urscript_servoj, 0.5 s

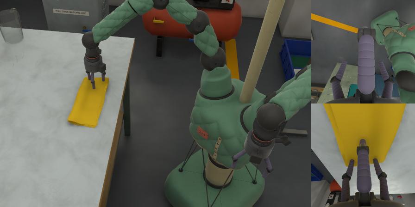R joints 35 16 18 84 -21 53 -99, 447 -527 841, 0 0 -100, 96 -26 0, 63. L joints 3 -8 3 112 -21 73 4, 369 301 1046, 0 0 -100, 0 -100 0, 102. Torso joints 96. Camera 1048 569 2027, -46 -50 -73, -77 64 4
servoj([0.6193, 0.2711, 0.3069, 1.4604, -0.3600, 0.9227, -1.7310]) # right
rq_move(97) # right
servoj([0.0475, -0.1410, 0.0556, 1.9557, -0.3647, 1.2719, 0.0641]) # left
rq_move(0) # left
set_torso([0.096])

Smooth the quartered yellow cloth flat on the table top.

servoj([0.6209, 0.2730, 0.3094, 1.4614, -0.3620, 0.9159, -1.7292]) # right
